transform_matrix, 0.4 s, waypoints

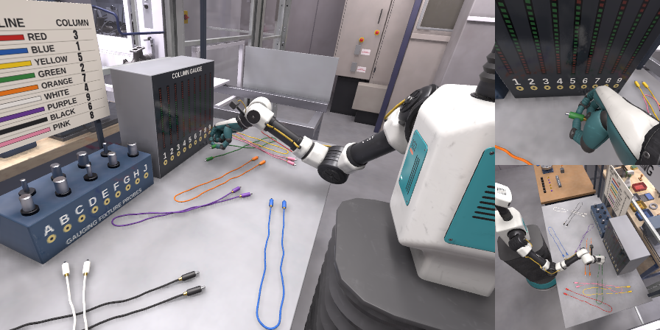R 600 -382 65, 24 43 -87, 87 -49 0, 2, tips 17 34 106, 18 57 108, 7 45 63, -10 42 56, -22 42 51. Base. Camera 245 474 515, 22 -85 -48, -95 -29 8
matrix: 0.430 0.870 0.243 0.600 0.753 -0.494 0.434 -0.382 0.498 -0.003 -0.867 0.065; gripper: 0.002; thumb: 0.017 0.034 0.106; index: 0.018 0.057 0.108; middle: 0.007 0.045 0.063; ring: -0.010 0.042 0.056; little: -0.022 0.042 0.051
base: 0.000 0.000 0.000

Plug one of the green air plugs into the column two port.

matrix: 0.644 0.665 0.379 0.631 0.574 -0.747 0.336 -0.356 0.506 0.001 -0.862 0.080; gripper: 0.000; thumb: 0.018 0.042 0.102; index: 0.020 0.049 0.103; little: -0.021 0.041 0.052
